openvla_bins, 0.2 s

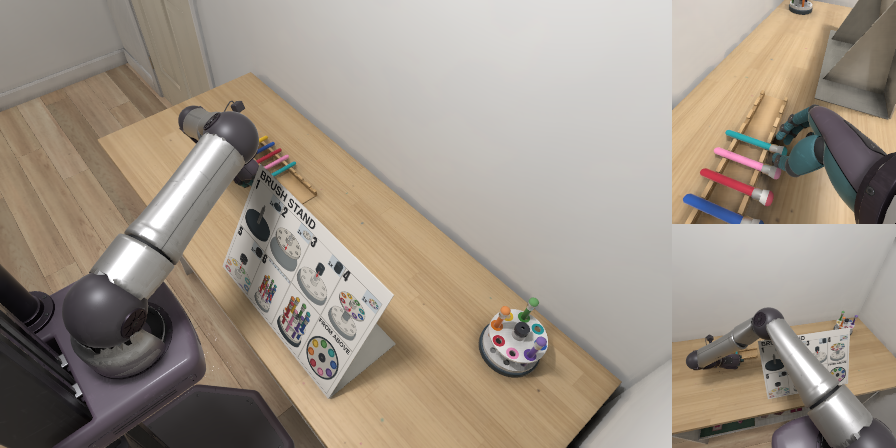R -205 -138 1310, 28 20 94, 62 71 -33, 21, tips 15 29 125, 23 64 125, 6 64 125, -10 40 66, -21 40 59. Base. Camera 1836, 0 -62 -79

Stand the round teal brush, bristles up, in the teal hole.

130 132 137 128 128 128 55 128 128 128 128 128 128 128 128 128 128 128 128 128 128 128 128 128 128
